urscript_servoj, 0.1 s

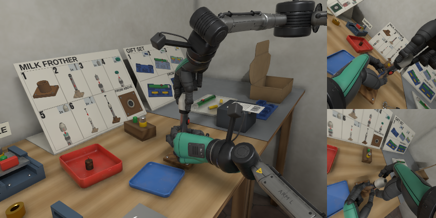R joints 96 7 -91 85 55 -106 114, 528 30 172, 1 0 -100, 76 -65 1, 40, tips 15 19 124, 23 74 125, 6 75 125, -10 41 64, -21 39 58. L joints 2 18 -30 111 -41 -26 139, 528 37 89, 63 -76 -17, -77 -64 0, 17, tips 15 -28 124, 24 -60 126, 6 -61 125, -10 -43 56, -22 -41 51. Torso joints 241. Base. Camera 196 570 383, 56 -75 -34, -81 -59 -2
servoj([1.6820, 0.1219, -1.5872, 1.4834, 0.9631, -1.8465, 1.9891]) # right
rq_move(148) # right
set_thumb([0.015, 0.019, 0.124]) # right
set_index([0.023, 0.074, 0.125]) # right
set_middle([0.006, 0.075, 0.125]) # right
set_ring([-0.010, 0.041, 0.064]) # right
set_little([-0.021, 0.039, 0.058]) # right
servoj([0.0385, 0.3161, -0.5225, 1.9445, -0.7243, -0.4595, 2.4189]) # left
rq_move(210) # left
set_thumb([0.015, -0.028, 0.124]) # left
set_index([0.024, -0.060, 0.126]) # left
set_middle([0.006, -0.061, 0.125]) # left
set_ring([-0.010, -0.043, 0.056]) # left
set_little([-0.022, -0.041, 0.051]) # left
set_torso([0.241])
set_base([0.000, 0.000, 0.0000])

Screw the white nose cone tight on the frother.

servoj([1.6820, 0.1203, -1.5849, 1.4785, 0.9661, -1.8458, 1.9853]) # right
rq_move(147) # right
set_index([0.024, 0.075, 0.126]) # right
set_ring([-0.010, 0.041, 0.065]) # right
set_little([-0.021, 0.039, 0.060]) # right
servoj([0.0381, 0.3156, -0.5220, 1.9441, -0.7258, -0.4585, 2.4192]) # left
rq_move(251) # left
set_thumb([0.017, -0.048, 0.118]) # left
set_index([0.022, -0.049, 0.123]) # left
set_middle([0.006, -0.053, 0.121]) # left
set_ring([-0.011, -0.043, 0.056]) # left
set_little([-0.021, -0.041, 0.051]) # left
